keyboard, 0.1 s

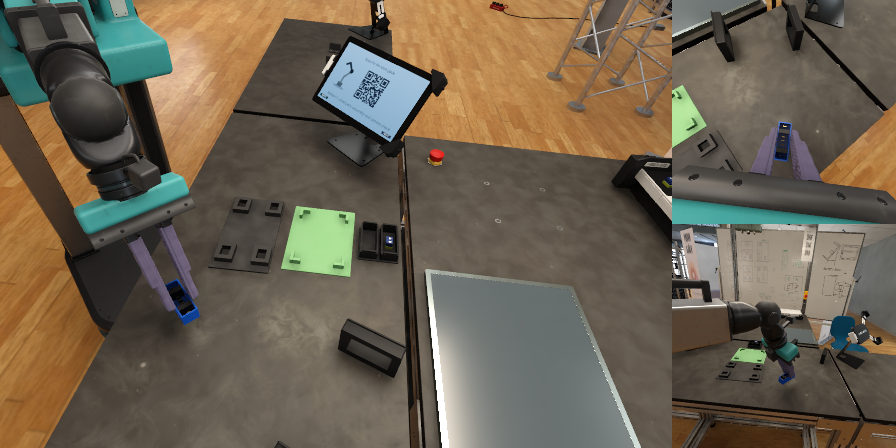R -193 488 322, 28 91 -32, -76 0 -65, 24. Camera 1459, 5 71 70, 100 -8 0

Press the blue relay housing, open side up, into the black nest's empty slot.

> d14 r3 w8 i1 e2 x23
